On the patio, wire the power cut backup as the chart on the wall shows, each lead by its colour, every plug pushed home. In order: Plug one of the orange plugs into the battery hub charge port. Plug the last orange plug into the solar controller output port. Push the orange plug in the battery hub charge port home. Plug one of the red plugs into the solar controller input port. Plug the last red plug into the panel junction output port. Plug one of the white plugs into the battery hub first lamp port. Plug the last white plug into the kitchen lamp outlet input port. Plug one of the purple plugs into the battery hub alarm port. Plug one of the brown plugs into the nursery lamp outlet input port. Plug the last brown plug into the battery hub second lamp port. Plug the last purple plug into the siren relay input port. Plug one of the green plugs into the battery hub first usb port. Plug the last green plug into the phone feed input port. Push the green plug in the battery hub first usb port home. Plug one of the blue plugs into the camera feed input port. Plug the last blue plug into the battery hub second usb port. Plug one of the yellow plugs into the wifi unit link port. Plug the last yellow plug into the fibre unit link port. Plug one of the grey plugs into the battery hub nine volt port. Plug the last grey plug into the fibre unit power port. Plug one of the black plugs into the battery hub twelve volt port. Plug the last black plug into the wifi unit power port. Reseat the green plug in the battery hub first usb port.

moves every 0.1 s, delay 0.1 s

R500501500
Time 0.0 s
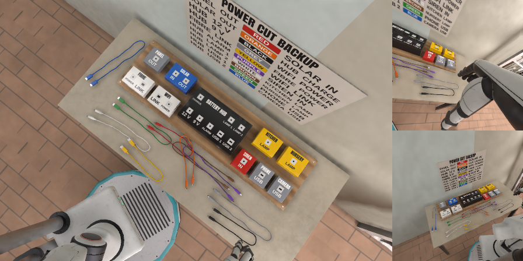C581 R517748180501600500586500552136t521485675i530648677m506649678r482650673l460647646e396657187

Ri499500500m500497500
Ri497500500m500473498r500485502l500497502
Ri494500500m501438479r501441491l502469509
Ri493500499m502425446r502417458l509424494
Rm503447440r503432425l510415454
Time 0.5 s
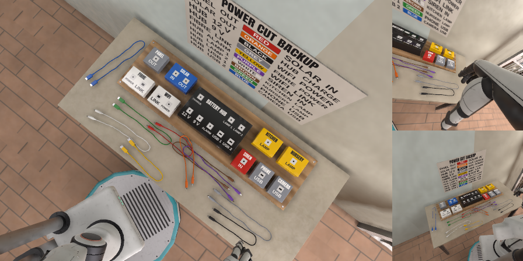C581 R518748180500600500586500552126t521485675i526648677m506614673r482624674l461637651e396657187

Rm502479459r502471436l506448436
Rm501496485r501495468l501487452
Rm500499491r501500493l500502483
Rr501500497l501501496
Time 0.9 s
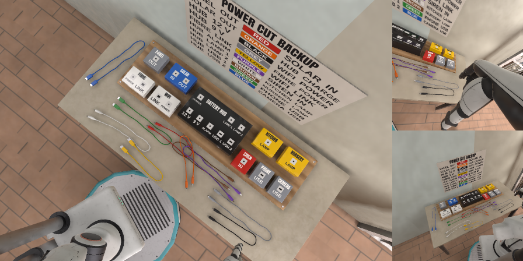C581 R517748180501600500586500552097t521484675i522643678m509562612r485557596l469553592e396657187

Rr500501498l501500497
R500502499499500500500l501500497
R500504498498500500500
R500506497497500501500l500501498
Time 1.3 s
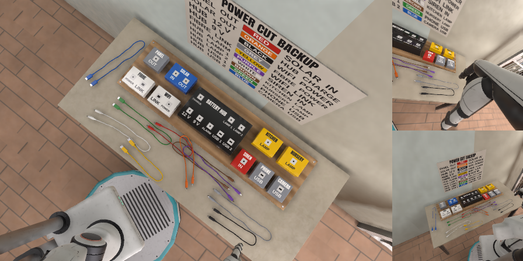C581 R518748180500600499586500552097t521484675i522643678m509561606r486557594l470554587e396657187

R500508495496500501500
R501509494495500500500
R501510493493500500500
R501510492492500500500
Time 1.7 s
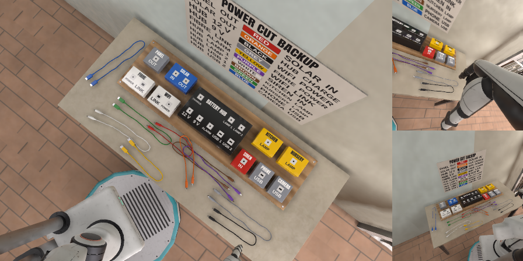C581 R518751178499600494586504551097t521484675i522643678m509561606r486557594l469555585e397657186

R502510491491499500500
R504511490490499500500
R506511489488499499500
R507510489488498498500
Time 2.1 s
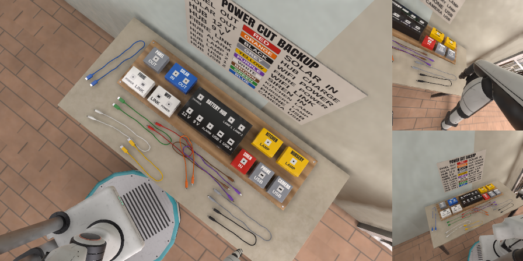C581 R519755173499598481585511551097t521484675i522643678m509561606r486557594l469555585e398657186

R508508489487497497500
R511507490487497496500
R514505492486496495500
R516504495486494494500
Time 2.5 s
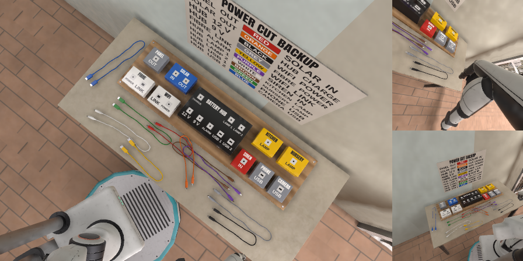C581 R523758168504593463584517551097t521484675i522643678m509561606r486557594l469555585e400657186

R518502499486493493500
R520500503487491492500
R523498508488490491500
R524497514488488490500
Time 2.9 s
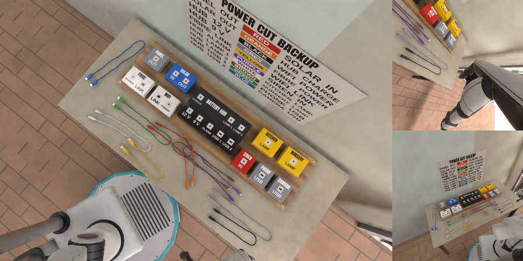C581 R532758166516583446580521556097t521484675i522643678m509561606r486557594l469555585e403657185

R525496521489486489500
R525496530490483489500
R523497537492481490500
R519498545494479490500
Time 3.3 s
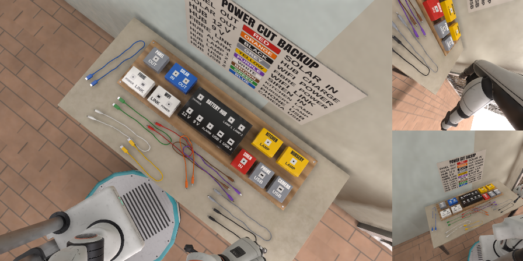C581 R544755174539569439571520568097t521484675i522643678m509561606r486557594l469555585e406657185

R515500554495477490500
R510503562496475492500
R503508569498474494500
R495513575500471496500
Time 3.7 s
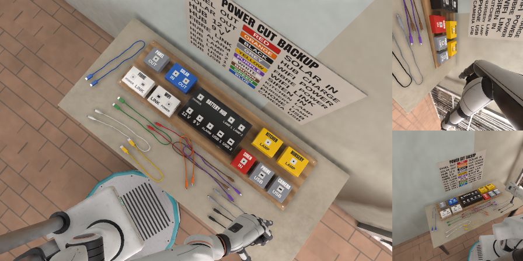C581 R552753197566557451548519586097t521484675i522643678m509561606r486557594l469555585e408657186

R486518578502469499500
R478522574504470503500
R474523567506472506500
R472523560507474508500
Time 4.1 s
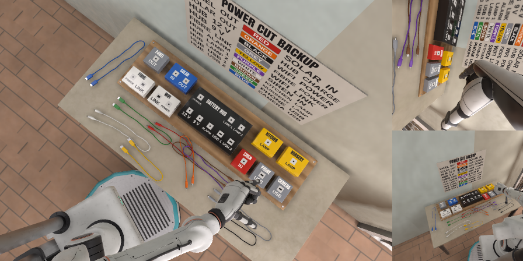C581 R548759231582555483509518598097t521484675i522643678m509561606r486557594l469555585e413657188

R471520556508476510500
R470516553508476512500
R468514552507476514500
R466512547505477514500
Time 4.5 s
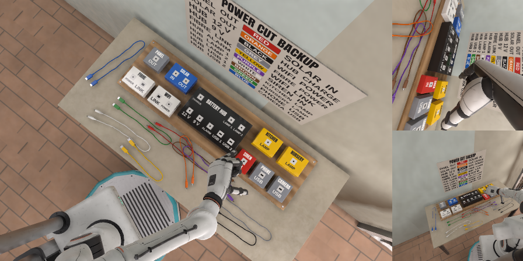C581 R535767258573566517471507596097t521484675i522643678m509561606r486557594l469555585e421659192

R464512542503477515500
R461512536500477516500
R461513528497478517500
R461514519495479517500
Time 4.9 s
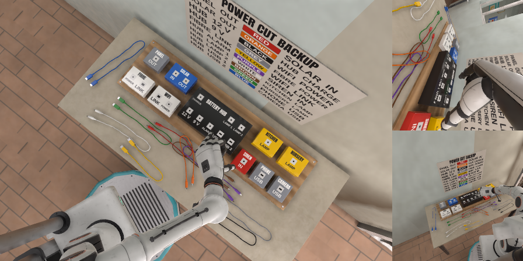C581 R518773277548578539441495581097t521484675i522643678m509561606r486557594l469555585e431663197

R462516510492479516500
R464516502490481515500
R467516495488482514500
R472515489487483513500
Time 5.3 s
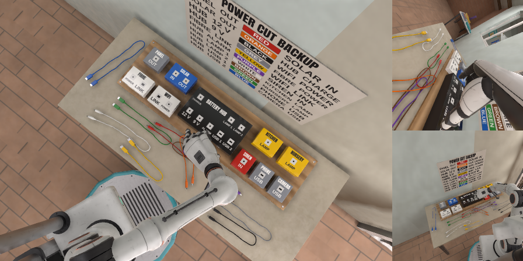C581 R500779282517591539422488561097t521484675i522643678m509561606r486557594l469555585e440668204

R476514485485484512500
R480514482483485510500
R486512479483486508500
R490510477483487507500
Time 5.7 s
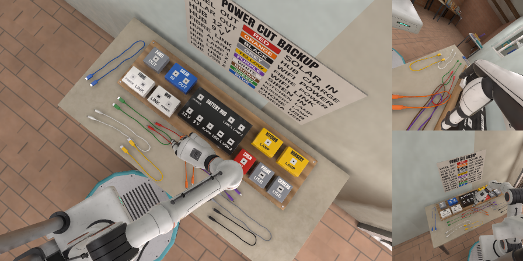C581 R488785275494598519411486544097t521484675i522643678m509561606r486557594l469555585e447673211

R494508477482488506500
R497507477482489504500
R500505478483490502500
R502504479484491501500
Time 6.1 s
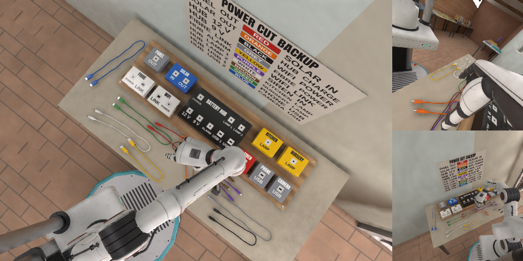C581 R485789264485599491405488530097t521484675i522643678m509561606r486557594l469555585e451679217

R505502481485492501500
R506501482486492500500
R506501485487493499500
R506501486488494499500
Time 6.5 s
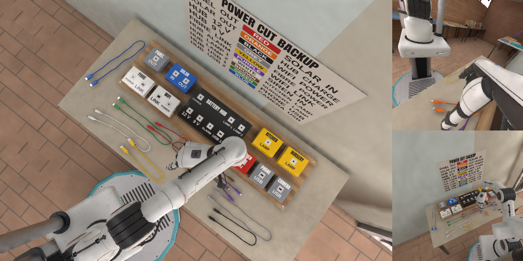C581 R487789254486594468402493520097t521484675i522643678m509561606r486557594l469555585e454684222

R507500488490495499500
R506500490492495498500
R505500493493496498500
R504500494494497499500
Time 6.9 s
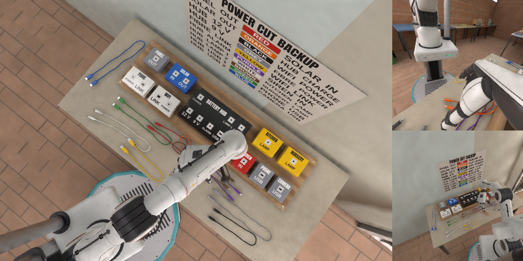C581 R490788249491588454401497513097t521484675i522643678m509561606r486557594l469555585e455687225

R503500495496498499500
R502500497
hold
R500501499
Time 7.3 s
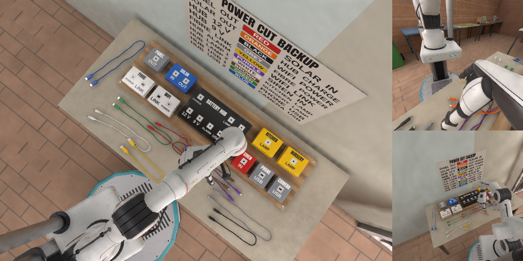C581 R491788246494585448400499510097t521484675i522643678m509561606r486557594l469555585e456688226

R500501499
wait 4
R499502499
hold
hold
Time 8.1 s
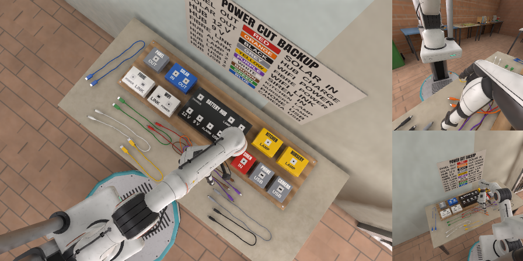C581 R492788246494585448400499510097t521484675i522643678m509561606r486557594l469555585e456688226

R500503500t500501500i500501500
R500505500t500506501i500495500
R500508499t500511501i500490500
R500511499t500515501i500488500
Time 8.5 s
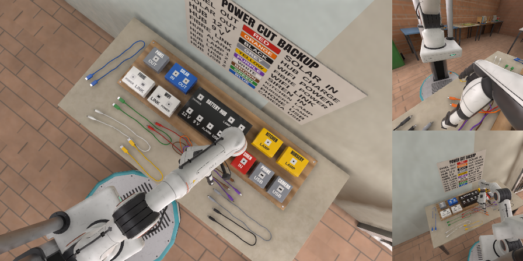C581 R492789246494585448400499510090t522489676i522639678m509561606r486557594l469555585e456689226

R500515499t500513501i500489500
R501516500500501500500t500512500i500488500
R501516500t500512500i500489500
R501517499500501500500t500510500i500489500
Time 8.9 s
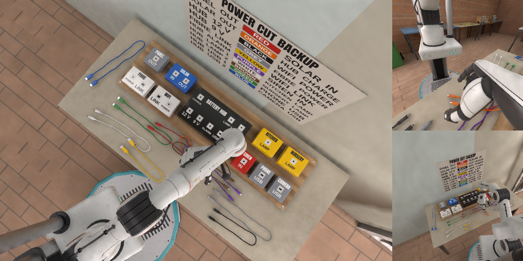C581 R492795246493585448401499511065t522506677i522623678m509561606r486557594l469555585e458691227

R501517499t500510500i500489500
R501518500t500510500i500488500
R501518500t500509500i500488500
R501517500500501499500t500510500i500488500
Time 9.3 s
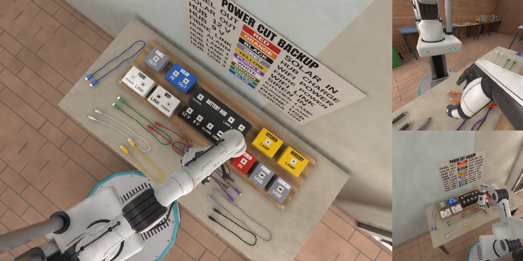C581 R493802246493585447401499511044t522519677i522608678m509561606r486557594l469555585e460695229

R500515500t500510500i500487500
R500512500t500510500i500487500
R500509500t500511500i500492500
R500506500t500511500i500494500
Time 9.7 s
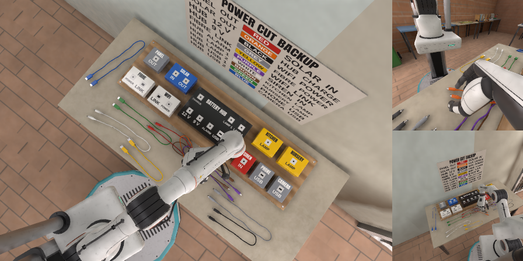C581 R493808246493585447401499513024t522531677i522592679m509561606r486557594l469555585e462698230

Rt500512500i500496500
Rt500503499i500493499m500501499l501500499
Rt500510497i501487496m500500496r500500497l501501497
Rt499503500i499501500m500501500r500500501l501500500
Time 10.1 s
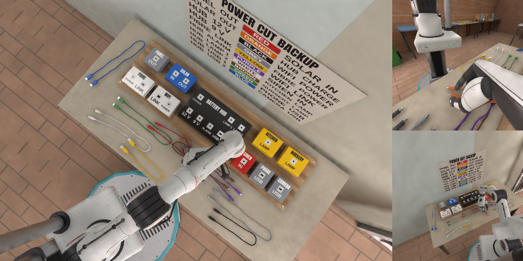C581 R493808246493585447401499512010t522542676i522585678m509562605r486557593l470555584e462699230

R500502499t500505499i500498499m500500499r500500499l500500499
R499504499t501509498i501494498m500500496r500501496l500501497
R499505500t500499501i499504501m500500501r500500501l500500501
R499506500
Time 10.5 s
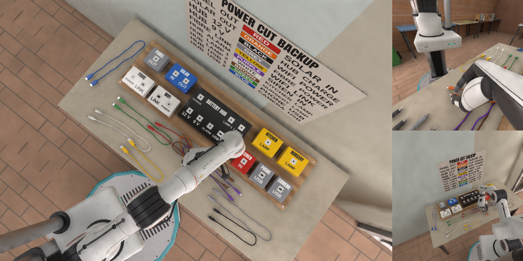C581 R493809246493585447401499512000t522552674i523578675m509562601r486558590l469556582e462699230

R499506500t499494502r500500503l500500502
R499507500r500500501l501500501
R499507500
R498506499i500501500
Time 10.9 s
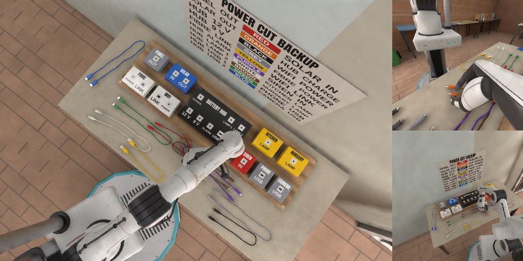C581 R493812247493585447401499512007t521546677i522586678m509562605r486557594l470556585e463700231

R498505499
R499504499
R500504500
hold
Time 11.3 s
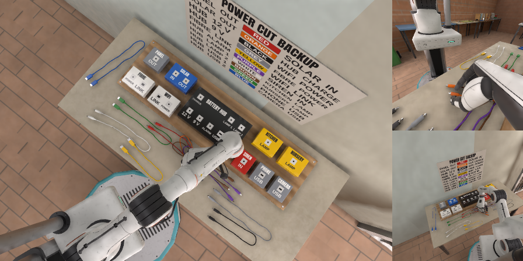C581 R492813247493585447401499512007t521546677i522587678m509562605r486557594l470555585e463701231

R499500499
R499500499t499499500
hold
hold
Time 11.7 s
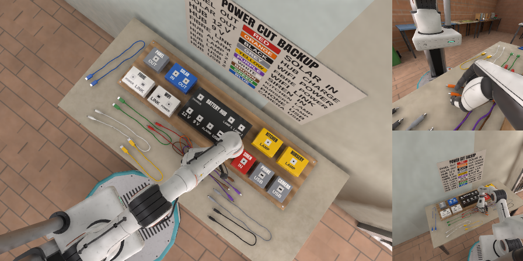C581 R492813247493585447401500512008t521545677i522587678m509562605r486557594l470555585e463701231

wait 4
R501501500
R502502500
R501502499
R500502499
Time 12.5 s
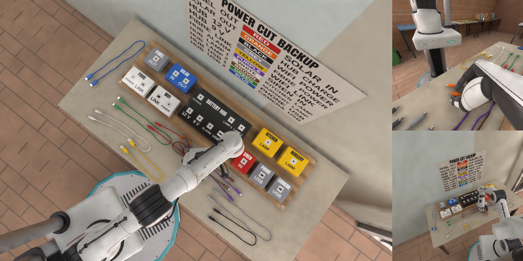C581 R493813247493585447401499512008t521545677i522587678m509562605r486557594l470555585e463701231

hold
R500503500
hold
R500501500
hold
R499501499
Rt499499500
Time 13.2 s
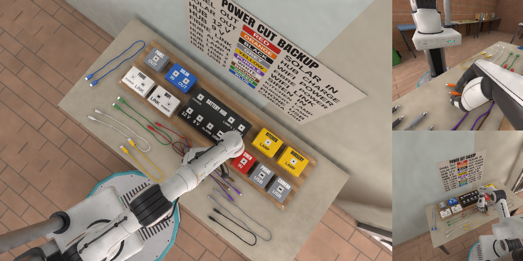C581 R493813247493585447401499512008t522546677i522587678m509562605r486557594l470555585e464702231

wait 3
Rt499500500i500499500
Rt499505500i500496500
Rt500505500i500496500
Rt500505500i500495500
Rt500505500i501495500
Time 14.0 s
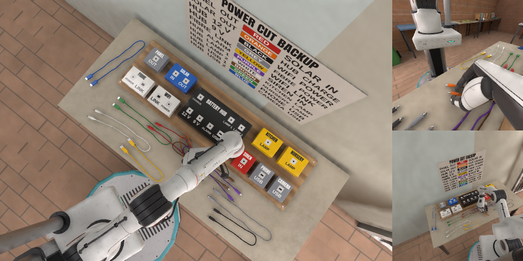C581 R493813247493585447401500512003t521548677i522583678m509562605r486557594l470555585e463701231

Rt500504500i501495500
Rt500505500i501495500
Rt499505500i500498500
Rt500504498i501496498r500500499l500500499
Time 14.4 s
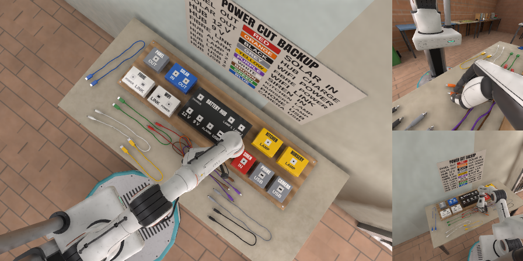C581 R493813247493585447401499512000t522553677i523579679m509562605r486557594l470555585e463702231

Rt500506497i501494497m500500497r500500497l500501497
Rt500507498i501492498m500499495r500500496l500500496
Rr500500496l501500496
Rm500500496r500501497l500501497
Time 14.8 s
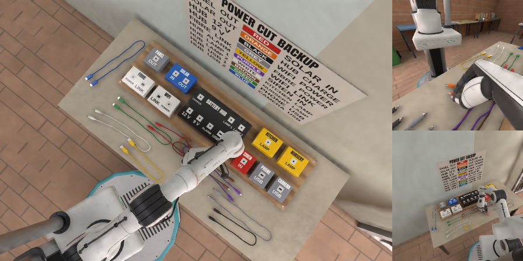C581 R493813247493585447401499512000t522556676i524575677m509562602r486557591l470556582e463701231

Rr500501497
Rt500504499
hold
hold
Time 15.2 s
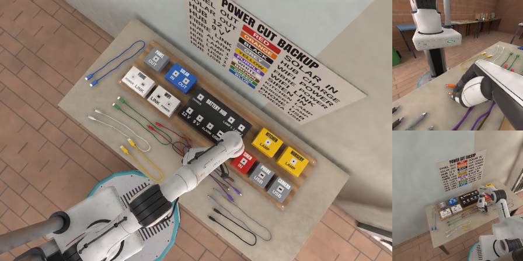C581 R493813247493585447401499512000t522557676i524574678m509562599r486558587l469557579e463701231

hold
R500500499t499503499i500497499
R500498499t500501500i500499500
R500496499t500499500i500501500
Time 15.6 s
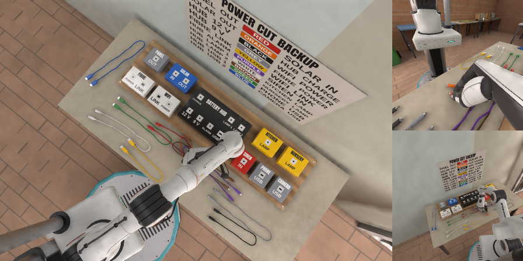C581 R493813247493585447401499512000t522557676i524574678m509562599r486558587l469557579e463701231

R500493499t500496500i499505500m500500502r500500502l500500501
R499491499t499490500i498513501m500500503r500500503l500500502
R499492499t499488501i498514501m500499504l501498504
R499494500t500491500i499509500m500500503r500500503l501499504
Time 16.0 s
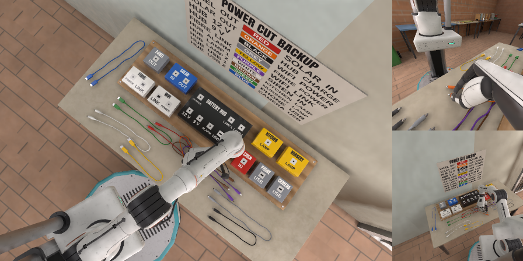C581 R493809247493585447401499512000t522553676i523579678m509562600r486558589l469557580e462699230

R500496500t500496500m500500503r500500503
Ri500502500m500500502
Rr500499502l500500501
Rm500500501
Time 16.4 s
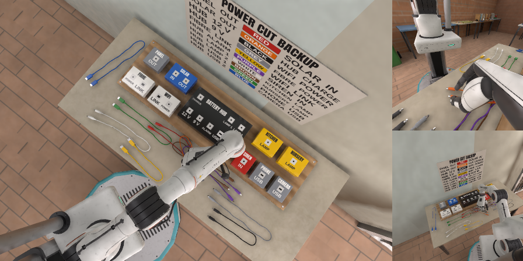C581 R493807247493585447401499512009t521544676i522588678m509562605r486557593l470556584e462698230

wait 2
Rt500494502i499509502
Rt499476504i498526504
Rt500456502i498547501
Rt501452497i500546496
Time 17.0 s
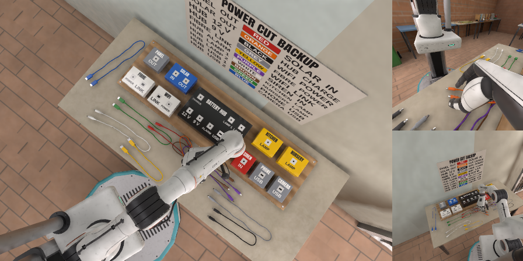C581 R493807247493585447401499512036t520528680i521608682m509562606r486557594l469556585e462698230

Rt501465494i501530494
Ri501513497
Ri501505499
Rt500498500
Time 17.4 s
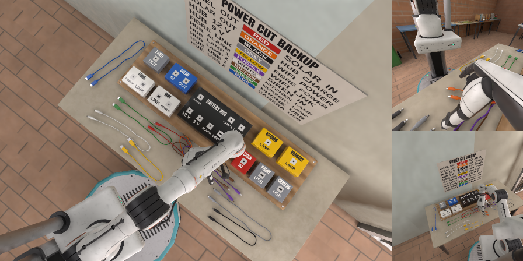C581 R493807247493585447401499512099t521485675i521648676m509562606r486557594l469556585e462698230

hold
Rt500510502i500498501
Rt500516502i499493502
Rt500515501i500489501
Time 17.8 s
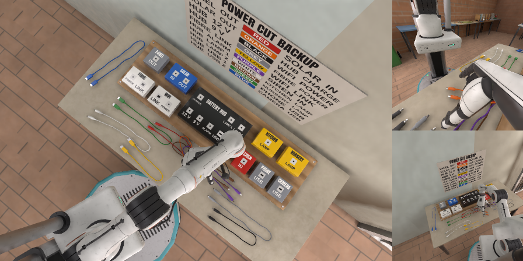C581 R493807247493585447401499512093t522490676i522646677m509562606r486557594l469556585e462698230

Rt500511500i500489501
Rt500510500i500490500
Rt500511500i500489500
Rt500512500i500490500
